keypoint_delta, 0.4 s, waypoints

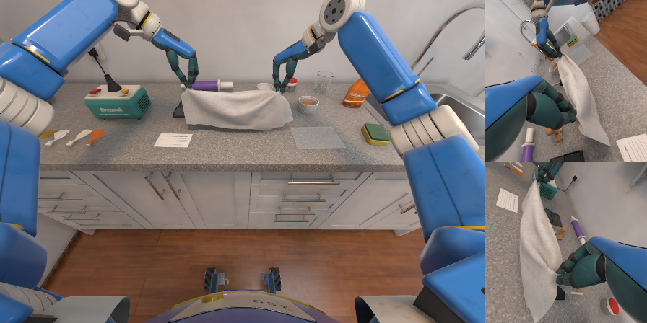R 128 244 540, -1 100 1, -74 -1 68, 0, tips 15 42 125, 22 53 126, 5 52 126. L -170 221 521, 0 100 1, -97 0 -26, 0, tips 14 -43 124, 22 -48 125, 6 -47 125. Base. Head 0 49. Camera 1325, 0 75 66, 100 0 0

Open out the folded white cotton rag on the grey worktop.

R498604402499500499499500499t504531485i497479490m500490494 L497617390502501499502501499t504473487i497519490m498509495 B500500500
